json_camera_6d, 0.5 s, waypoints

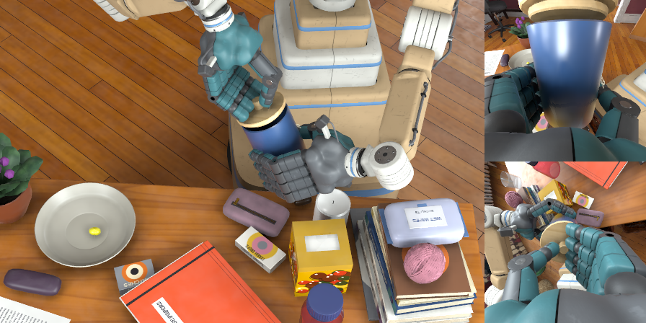R 23 -130 1599, 36 73 58, -85 0 53, 11, tips 0 -25 179, 43 11 183, 14 11 183, -14 11 183, -43 11 183. L 78 -17 1688, -79 -9 60, 49 -69 54, 93, tips 0 67 180, 43 -51 184, 14 -51 184, -14 -51 184, -43 -51 184. Camera 1581, 2 -60 -80
{"right": {"position": [0.023, -0.130, 1.599], "rotation": [-0.392, 0.682, -0.618, -0.847, -0.004, 0.532], "gripper": 0.011, "thumb": [0.000, -0.025, 0.179], "index": [0.043, 0.011, 0.183], "middle": [0.014, 0.011, 0.183], "ring": [-0.014, 0.011, 0.183], "little": [-0.043, 0.011, 0.183]}, "left": {"position": [0.078, -0.017, 1.688], "rotation": [-0.362, -0.720, -0.592, 0.489, -0.687, 0.538], "gripper": 0.093, "thumb": [0.000, 0.067, 0.180], "index": [0.043, -0.051, 0.184], "middle": [0.014, -0.051, 0.184], "ring": [-0.014, -0.051, 0.184], "little": [-0.043, -0.051, 0.184]}}

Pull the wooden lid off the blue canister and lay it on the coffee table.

{"right": {"position": [-0.059, -0.116, 1.603], "rotation": [-0.405, 0.628, -0.665, -0.875, -0.054, 0.481], "gripper": 0.000, "thumb": [0.000, -0.010, 0.174], "index": [0.043, 0.004, 0.181], "middle": [0.014, 0.003, 0.180], "ring": [-0.014, 0.004, 0.181], "little": [-0.043, 0.004, 0.181]}, "left": {"position": [0.078, -0.018, 1.688], "rotation": [-0.363, -0.720, -0.591, 0.489, -0.687, 0.537], "gripper": 0.078, "thumb": [0.000, 0.049, 0.181], "index": [0.043, -0.041, 0.183], "middle": [0.014, -0.041, 0.183], "ring": [-0.014, -0.041, 0.183], "little": [-0.043, -0.041, 0.183]}}
